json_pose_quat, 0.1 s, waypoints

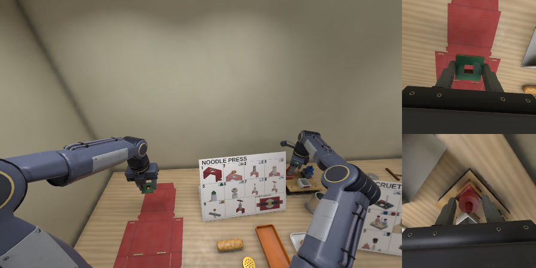R 581 -510 103, -1 1 -100, 81 -59 -1, 47. L 421 219 199, 0 0 -100, 9 -100 0, 47. Base. Camera 61 -2 743, 80 -1 -60, -1 -100 0
{"right": {"position": [0.581, -0.510, 0.103], "rotation": [0.006, -0.891, -0.454, 0.000], "gripper": 0.047}, "left": {"position": [0.421, 0.219, 0.199], "rotation": [0.001, 0.999, 0.044, 0.000], "gripper": 0.047}, "base": [0.000, 0.000, 0.000]}

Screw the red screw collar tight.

{"right": {"position": [0.581, -0.511, 0.104], "rotation": [0.005, -0.890, -0.456, -0.001], "gripper": 0.007}, "left": {"gripper": 0.038}, "base": [0.001, 0.000, 0.000]}
